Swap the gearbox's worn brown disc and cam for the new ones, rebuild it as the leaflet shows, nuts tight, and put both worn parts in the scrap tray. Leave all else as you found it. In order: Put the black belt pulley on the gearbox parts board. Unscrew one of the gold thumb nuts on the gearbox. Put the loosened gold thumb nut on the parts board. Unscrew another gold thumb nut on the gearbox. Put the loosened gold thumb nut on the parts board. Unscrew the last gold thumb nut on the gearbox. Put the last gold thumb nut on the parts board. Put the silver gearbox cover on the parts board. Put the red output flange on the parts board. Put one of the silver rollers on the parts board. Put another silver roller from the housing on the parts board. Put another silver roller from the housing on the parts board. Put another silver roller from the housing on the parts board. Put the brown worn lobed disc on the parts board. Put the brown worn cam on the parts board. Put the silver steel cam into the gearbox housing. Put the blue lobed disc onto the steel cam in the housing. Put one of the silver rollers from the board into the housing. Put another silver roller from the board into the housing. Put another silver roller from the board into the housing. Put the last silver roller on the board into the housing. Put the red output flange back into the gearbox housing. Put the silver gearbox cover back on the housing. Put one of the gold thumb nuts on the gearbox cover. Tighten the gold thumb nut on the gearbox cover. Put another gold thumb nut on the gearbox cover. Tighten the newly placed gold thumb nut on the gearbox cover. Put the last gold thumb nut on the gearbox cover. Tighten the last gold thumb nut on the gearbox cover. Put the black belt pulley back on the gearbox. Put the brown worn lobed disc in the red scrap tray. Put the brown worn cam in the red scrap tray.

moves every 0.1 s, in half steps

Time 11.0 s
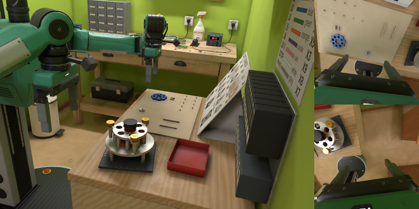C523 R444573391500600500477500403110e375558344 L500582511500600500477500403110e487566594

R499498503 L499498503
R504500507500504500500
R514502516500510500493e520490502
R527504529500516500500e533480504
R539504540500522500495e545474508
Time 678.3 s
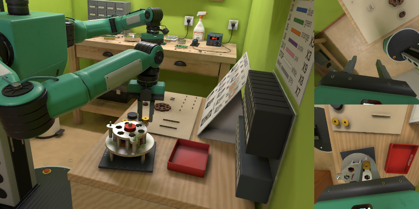C523 R495596439500600500600500494023e432557372 L499580586500600500415500447060e440550653

R497498499500500500513
hold
hold
hold
hold
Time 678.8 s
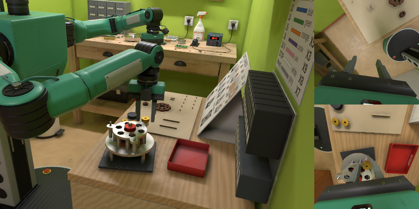C523 R495596439500600500600500494036e432557372 L499580586500600500415500447060e440550653

hold
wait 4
R497498499500486500500
R497498499500462500500
R498498501500444500500
R498500501499436498500
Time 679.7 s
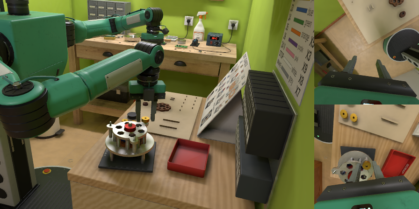C523 R495596439500600500597500523036e432557372 L499580586500600500415500447060e440550653

R497500499499436498500
R497498499500438500500
R497498499500438500500
R497498499500436500500
R497498497500436500500
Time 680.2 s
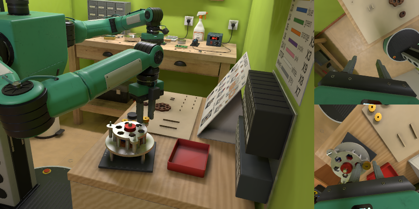C523 R495596439500600500572500569036e432557372 L499580586500600500415500447060e440550653

R499498498502438499500
R499500498502438499500
R497500499500436500500
R497498499499436498500
R498498501499436498500
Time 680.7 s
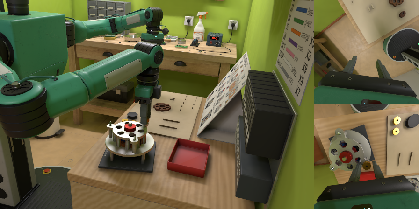C523 R495596439501600500523500597036e432557372 L499580586500600500415500447060e440550653

R498498501500438500500
R497498499500438500500
R497498499500438500500
R497498499500436500500
R497498499500436500500
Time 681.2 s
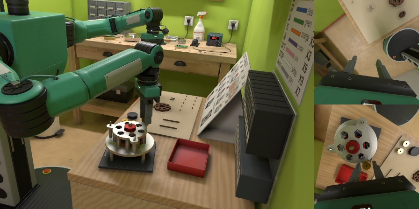C523 R495596439500600500460500592036e432556372 L499580586500600500415500447060e440550653

R497498499502436499500
R497500499502438499500
R497500499499438498500
R497498499499436498500
R497498499500436500500
